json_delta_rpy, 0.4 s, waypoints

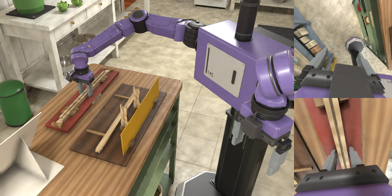R 519 -529 37, 0 1 -100, 61 -79 0, 41. L 423 407 403, 0 0 -100, 0 -100 0, 94. Base. Camera 854 673 899, -40 -69 -60, -86 51 -2

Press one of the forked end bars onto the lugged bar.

{"right": {"position": {"x": -23.3, "y": 32.1, "z": 65.0}, "rotation": {"roll": -0.2, "pitch": 0.4, "yaw": 0.0}, "grip": 0.49}, "left": {"position": {"x": 0.1, "y": 0.0, "z": -0.1}}}
